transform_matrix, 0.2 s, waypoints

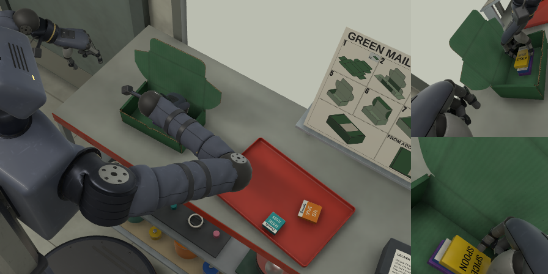R 500 -33 49, 0 1 -100, 100 7 0, 27, tips 15 17 125, 15 73 126, 7 45 63, -10 43 56, -22 42 51. L 445 243 170, 12 -12 -99, -69 70 -17, 41, tips 15 -9 125, 15 -85 125, 6 -44 74, -10 -40 66, -21 -39 59. Base. Camera -230 -676 1370, 46 32 -83, 58 -81 1
right matrix: -0.065 0.998 -0.002 0.500 0.998 0.065 0.005 -0.033 0.005 -0.002 -1.000 0.049; gripper: 0.027; thumb: 0.015 0.017 0.125; index: 0.015 0.073 0.126; middle: 0.007 0.045 0.063; ring: -0.010 0.043 0.056; little: -0.022 0.042 0.051
left matrix: -0.711 -0.694 0.117 0.445 -0.704 0.700 -0.119 0.243 0.001 -0.167 -0.986 0.170; gripper: 0.041; thumb: 0.015 -0.009 0.125; index: 0.015 -0.085 0.125; middle: 0.006 -0.044 0.074; ring: -0.010 -0.040 0.066; little: -0.021 -0.039 0.059
base: 0.000 0.000 0.000

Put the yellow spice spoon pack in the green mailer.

right gripper: 0.030; thumb: 0.015 0.014 0.125; index: 0.015 0.075 0.126; middle: 0.007 0.044 0.064; ring: -0.010 0.042 0.056; little: -0.021 0.042 0.051
left matrix: -0.711 -0.694 0.117 0.445 -0.704 0.701 -0.119 0.243 0.001 -0.167 -0.986 0.170; thumb: 0.015 -0.008 0.125; index: 0.015 -0.086 0.125; middle: 0.006 -0.043 0.074; little: -0.021 -0.039 0.060
